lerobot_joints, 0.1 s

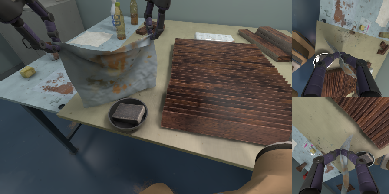R joints 153 15 -137 72 -72 48 -40, 502 -273 1013, 26 0 -97, -97 4 -26, 0, tips 0 -7 146, 0 7 146. L joints 147 -10 -114 54 -68 45 -47, 501 0 1041, 37 -23 -90, 78 -45 43, 0, tips 0 5 146, 0 -7 148. Torso joints 310. Camera 118 -40 1179, 61 -34 -72, -48 -88 0
{"right_j1.pos": 153.2, "right_j2.pos": 14.7, "right_j3.pos": -136.6, "right_j4.pos": 72.4, "right_j5.pos": -71.9, "right_j6.pos": 48.4, "right_j7.pos": -39.6, "right_grip.pos": 0, "right_thumb_x.pos": 0.0, "right_thumb_y.pos": -6.5, "right_thumb_z.pos": 146.0, "right_index_x.pos": 0.0, "right_index_y.pos": 7.4, "right_index_z.pos": 146.3, "left_j1.pos": 146.6, "left_j2.pos": -9.8, "left_j3.pos": -113.6, "left_j4.pos": 53.9, "left_j5.pos": -68.5, "left_j6.pos": 44.7, "left_j7.pos": -46.7, "left_grip.pos": 0, "left_thumb_x.pos": 0.0, "left_thumb_y.pos": 5.2, "left_thumb_z.pos": 146.1, "left_index_x.pos": 0.0, "left_index_y.pos": -7.4, "left_index_z.pos": 147.8, "t1.pos": 309.6}

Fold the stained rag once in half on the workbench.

{"right_j1.pos": 150.8, "right_j2.pos": 14.3, "right_j3.pos": -137.9, "right_j4.pos": 69.5, "right_j5.pos": -69.8, "right_j6.pos": 47.2, "right_j7.pos": -41.1, "right_grip.pos": 0, "right_thumb_x.pos": 0.0, "right_thumb_y.pos": 26.8, "right_thumb_z.pos": 122.4, "right_index_x.pos": 0.0, "right_index_y.pos": -38.7, "right_index_z.pos": 109.0, "left_j1.pos": 144.7, "left_j2.pos": -9.8, "left_j3.pos": -113.2, "left_j4.pos": 53.7, "left_j5.pos": -66.7, "left_j6.pos": 41.8, "left_j7.pos": -46.0, "left_grip.pos": 0, "left_thumb_x.pos": 0.0, "left_thumb_y.pos": -28.8, "left_thumb_z.pos": 121.7, "left_index_x.pos": 0.0, "left_index_y.pos": 41.2, "left_index_z.pos": 106.3, "t1.pos": 309.6}
